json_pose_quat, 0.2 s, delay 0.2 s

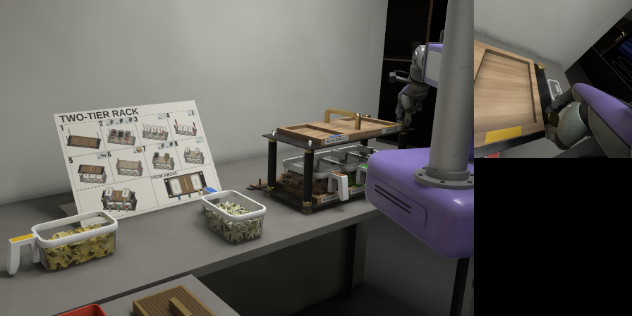R 638 -185 1001, 0 0 -100, 96 -29 0, 20, tips 12 32 121, 26 62 122, 8 72 124, -8 28 66, -17 31 57. Base. Camera -608 609 1274, 94 -20 -27, -21 -98 0
{"arm": {"position": [0.638, -0.185, 1.001], "rotation": [0.001, 0.803, 0.595, 0.000], "gripper": 0.020, "thumb": [0.012, 0.032, 0.121], "index": [0.026, 0.062, 0.122], "middle": [0.008, 0.072, 0.124], "ring": [-0.008, 0.028, 0.066], "little": [-0.017, 0.031, 0.057]}, "base": [0.000, 0.000, 0.000]}

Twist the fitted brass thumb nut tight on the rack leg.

{"arm": {"position": [0.641, -0.189, 1.002], "rotation": [0.001, 0.604, 0.797, -0.003], "gripper": 0.029, "thumb": [0.011, 0.025, 0.121], "index": [0.025, 0.069, 0.123], "middle": [0.008, 0.076, 0.124], "ring": [-0.008, 0.028, 0.069], "little": [-0.017, 0.031, 0.059]}}
